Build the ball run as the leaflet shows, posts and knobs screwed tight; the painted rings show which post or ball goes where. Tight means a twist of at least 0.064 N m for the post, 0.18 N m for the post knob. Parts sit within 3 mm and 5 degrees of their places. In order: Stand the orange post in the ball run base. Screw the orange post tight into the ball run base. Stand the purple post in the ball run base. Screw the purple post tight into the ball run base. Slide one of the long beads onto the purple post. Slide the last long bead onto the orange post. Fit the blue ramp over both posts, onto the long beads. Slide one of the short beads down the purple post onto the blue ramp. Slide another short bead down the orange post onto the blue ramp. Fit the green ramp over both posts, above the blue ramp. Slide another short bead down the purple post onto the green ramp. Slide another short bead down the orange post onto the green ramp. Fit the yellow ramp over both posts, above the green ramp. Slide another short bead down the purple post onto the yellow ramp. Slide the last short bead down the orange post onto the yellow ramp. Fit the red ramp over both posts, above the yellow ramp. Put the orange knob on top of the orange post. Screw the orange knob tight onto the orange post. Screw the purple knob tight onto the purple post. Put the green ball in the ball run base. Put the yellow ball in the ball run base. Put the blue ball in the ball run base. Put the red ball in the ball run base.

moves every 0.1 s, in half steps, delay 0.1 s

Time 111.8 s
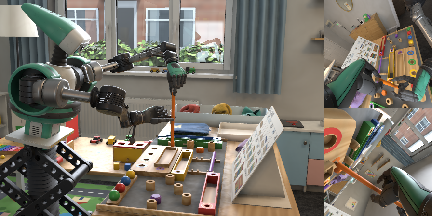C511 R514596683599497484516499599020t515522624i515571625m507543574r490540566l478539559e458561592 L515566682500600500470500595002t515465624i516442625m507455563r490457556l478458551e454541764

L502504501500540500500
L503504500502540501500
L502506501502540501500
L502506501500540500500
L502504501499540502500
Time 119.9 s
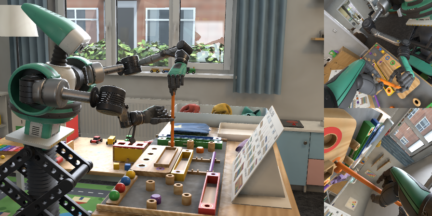C511 R514596683599497484515499599020t515522624i515571625m507543574r490540566l478539559e458561592 L515566682500600500538500593002t515466624i516442625m507455570r490458562l478459556e464543751

Lt498486496i503513495
Li503514495
Lt498485496i503514495
Lt499484496i503514495
hold
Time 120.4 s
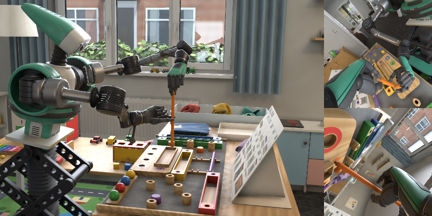C511 R514596683599497484515499599020t515522624i515571625m507543574r490540566l478539559e458561592 L515566682500600500538500593001t512465624i519443625m507455570r490458562l478459556e464543751

Lt501484496i502515495
hold
Lt497497500i502502500
Lt496500500i503499500
Lt495501500i504498500
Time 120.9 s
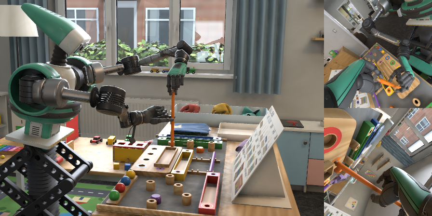C511 R513596683599497484515499599020t515522624i515571625m507543574r490540566l478539559e458561592 L515566682500600500538500593000t507463625i525446625m507455570r490458562l478459556e464543751

Lt498502500i501497500
Lt504505500i496494500
L503504502t510506500i491494500
Lt511505500i489495500
Lt508501499i493500499
